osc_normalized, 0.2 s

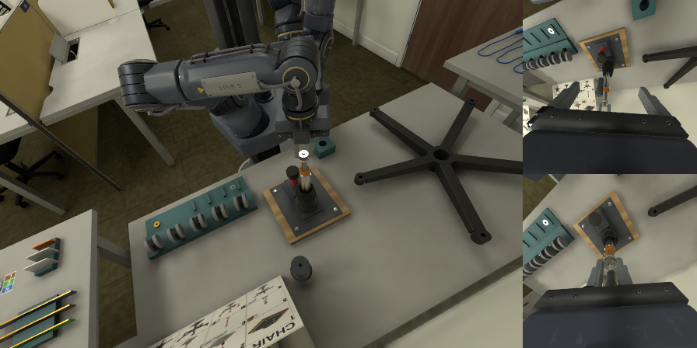R 443 -185 977, 0 0 -100, 66 75 0, 23. L 282 -69 1014, 43 -29 -85, 55 83 0, 110. Base. Camera 737 -421 1426, -56 22 -80, 57 80 -18

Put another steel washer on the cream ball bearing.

[0.000, 0.000, -0.024, 0.000, 0.000, 0.000, 0.61, 0.000, 0.000, 0.000, 0.000, 0.000, 0.000, -0.99, 0.000, 0.000, 0.000]
